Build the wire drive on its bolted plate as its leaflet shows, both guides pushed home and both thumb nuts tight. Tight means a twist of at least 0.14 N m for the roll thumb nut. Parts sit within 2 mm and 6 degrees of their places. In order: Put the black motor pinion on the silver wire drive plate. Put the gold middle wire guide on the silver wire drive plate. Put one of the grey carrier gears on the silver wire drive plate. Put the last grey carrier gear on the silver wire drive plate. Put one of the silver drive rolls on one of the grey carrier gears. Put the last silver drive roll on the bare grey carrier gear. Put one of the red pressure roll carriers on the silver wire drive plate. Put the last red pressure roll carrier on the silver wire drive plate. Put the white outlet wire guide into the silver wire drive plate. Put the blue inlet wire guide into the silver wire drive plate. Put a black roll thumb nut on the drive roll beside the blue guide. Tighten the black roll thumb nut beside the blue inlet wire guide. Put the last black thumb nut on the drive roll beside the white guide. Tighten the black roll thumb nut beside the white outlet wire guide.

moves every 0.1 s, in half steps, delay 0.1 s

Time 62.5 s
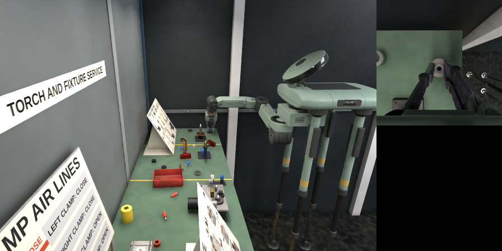C521 R543680698500595533600500500021e632631688

R500486500
R500474500
R500470500
R500472500
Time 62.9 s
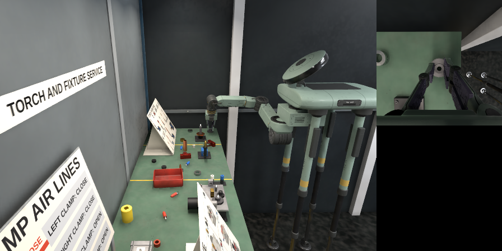C521 R543678698500595532600500500021e632630688

R500484500
hold
hold
R502486486498492502500
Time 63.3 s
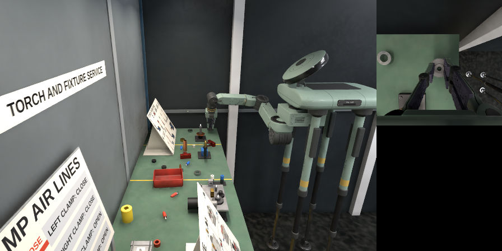C521 R543674698500595532600500499021e632628688

R504474469496484504500
R508468451497478508500
R510468432495472511500
R513470422495466511500
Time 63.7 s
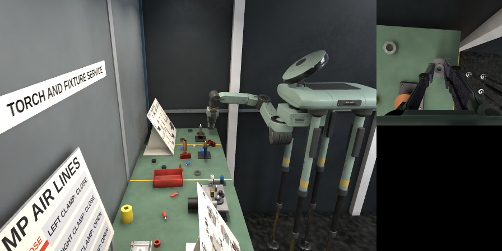C521 R544670691493595531599504510021e636627688

R512470414495464511500
R512470410497464508500
R511472406499464506500
R511472402500462504500e494502501
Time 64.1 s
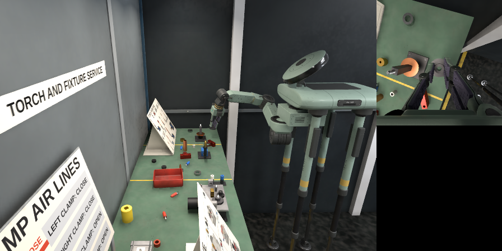C521 R546663673478594525593512535021e642627688

R510472398500462502500
R508474398500462500500
R508476396502462500500
R506478399502462500500
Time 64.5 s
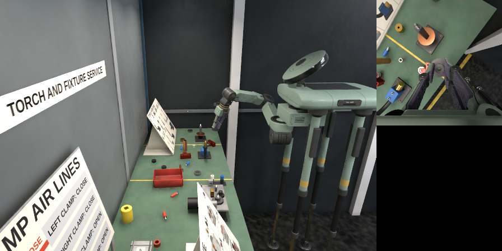C521 R548657651470594519579513560021e639626687

R504478397500462500500
R504478395500462498500
R504478395500462498500
R502480393502460500500
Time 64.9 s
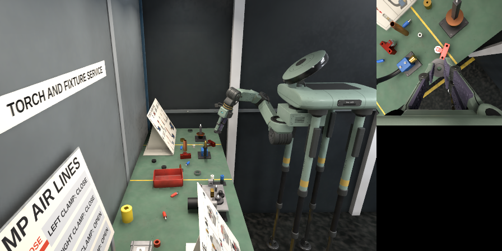C521 R550652629466593511559512580021e630621685

R500482395500460500500
R498482398500462500500e428484472
R498482394500462500500e424482467
R496484396500462500500e423484461
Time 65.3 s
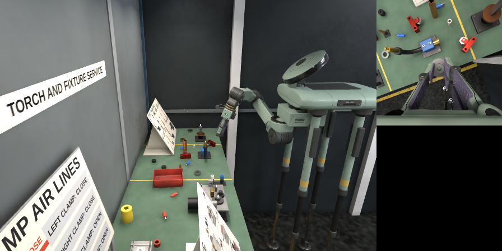C521 R550648606464593502534511594021e616617680

R496484394500462502500e404504455
R494486396500464502500e403508449
R494488394502462502500e417494441
R492488396502462502500e418498435
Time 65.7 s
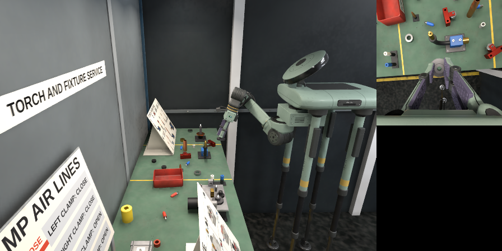C521 R549645586464593494510510599021e596615670

R492488396500462504500e413512430
R490490396502462504500e423506427
R488490395502462504500
R488492395502464504500e438506417
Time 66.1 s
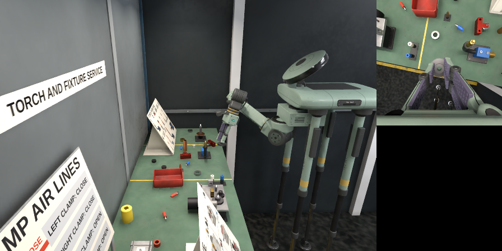C521 R546643561466593486477507597021e579615654

R486492395503462506500e433522409
R482496395503462506500e445516410
R482496395503462506500e461502412
R482496397503464506500e470500415
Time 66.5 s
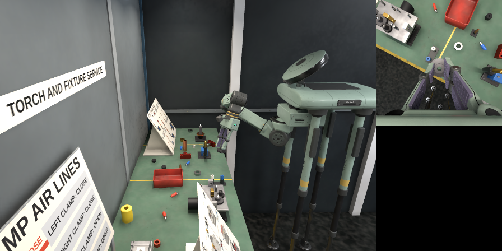C521 R543641538469593479451503587021e565617635

R480498398503464508500
R478500398505464505500
R478502398504462504500
R476506402504464502500
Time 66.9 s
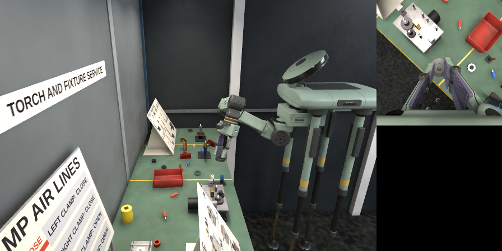C521 R539641515473593475429498570021e559617615

R474512402504464500500
R478516412502466496500
R479522420501466494500
R484528446500474496500
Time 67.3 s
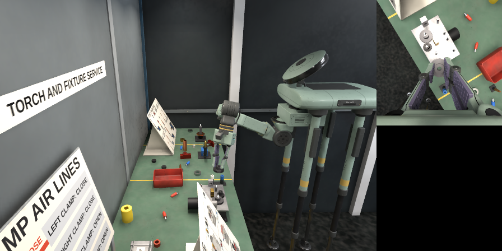C521 R534644494482594472412498548021e557620594

R488534467500482496500
R492530487498490498500
R498524498
R500514502
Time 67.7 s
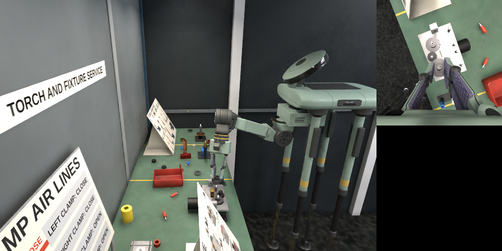C521 R532650485489595470406501535021e557625586

hold
hold
hold
hold
R496504500
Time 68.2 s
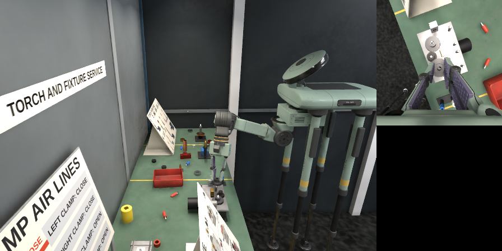C521 R532652486489595469406501534021e556626587

R492510503
R494514503
R500514500
R502514500
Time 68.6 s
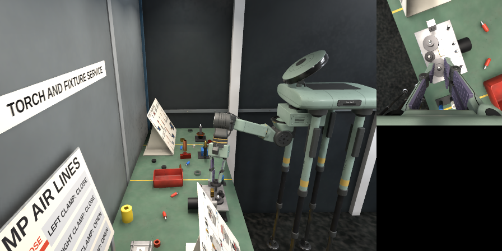C521 R530655486489595469406501535021e556627588

R500514500502500500500
R500514500
R502512500
R500508500
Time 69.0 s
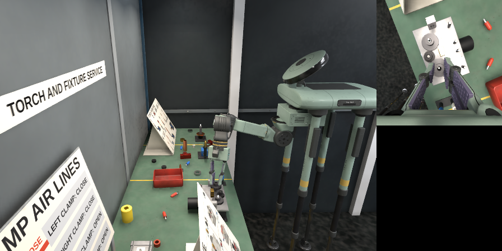C521 R531658486489595470406500534021e555628588

hold
hold
hold
R500508502
R500516502
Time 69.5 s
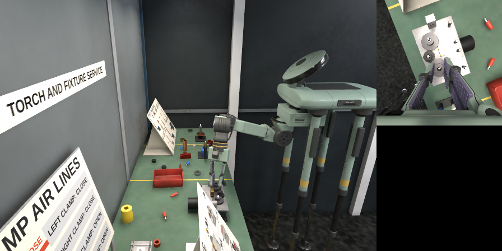C521 R531659486489595470406500534021e555629588

R500520500
R500516500
R500510500
hold
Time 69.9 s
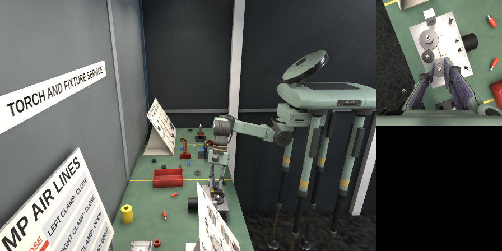C521 R531663486489595470406500535021e554631589

hold
R500502500500500500515
R500502500500500500509
hold
hold
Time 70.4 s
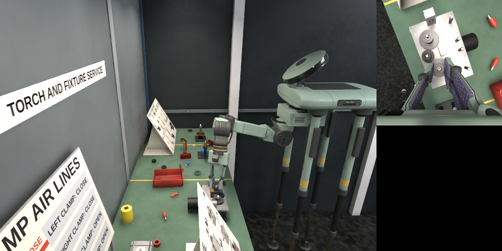C521 R531663486489595470406500535026e554631589

hold
hold
R500478500
R500454504500502502537
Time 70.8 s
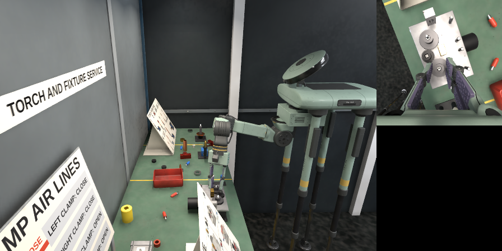C521 R531663486489595470406500535030e554631589

R499444526499510506500e504478518
R494448553499520508500e503474546
R489458582499528510500
R490466600497532512500
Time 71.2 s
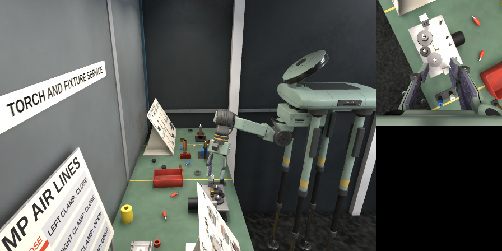C521 R530652494482594471410496544050e555626593

R489474608497532510500
R487478612497532506500
R487482608498532502500
R487484610498532500500e520496586
